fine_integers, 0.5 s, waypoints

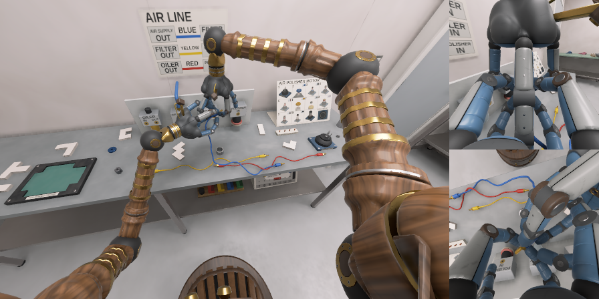R 720 -84 270, 0 0 -100, 85 53 0, 10, tips 0 -14 162, 116 0 177, 0 16 161, -116 0 177. L 704 -59 286, 53 -85 -2, -60 -39 70, 39, tips 0 30 177, 29 0 176, 0 -29 176, -28 0 176. Base. Camera 117 -14 670, 68 -11 -73, -17 -99 0
72024,-8446,27046,15196,27476,42,1035,0,-1442,16153,11555,-13,17669,-25,1553,16133,-11563,-14,17665,70383,-5914,28579,16786,-1960,10338,3930,0,2997,17664,2889,0,17595,-2,-2892,17591,-2843,1,17596,0,0,0

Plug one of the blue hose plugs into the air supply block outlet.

72067,-8443,27077,15207,27480,47,0,0,143,14778,11597,-13,17669,-33,-710,14370,-11603,-14,17666,70565,-6258,27514,16781,-1936,10367,3651,0,2808,17721,2706,0,17702,-2,-2694,17678,-2573,2,17684,-3,6,1
